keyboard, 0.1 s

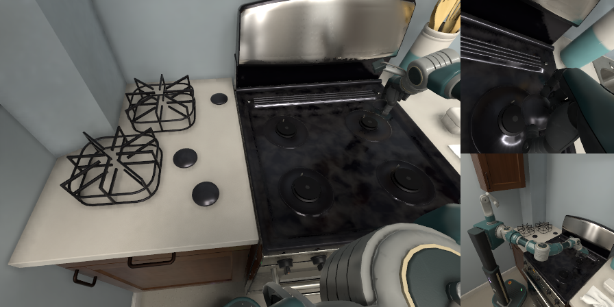R 484 477 557, 0 100 0, 42 0 91, 29, tips 16 17 108, 16 78 109, 6 45 63, -10 43 56, -22 42 51. Base. Head -31 52. Camera 553, 0 79 61, 100 0 0

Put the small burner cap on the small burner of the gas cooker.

> a2 f18 x15
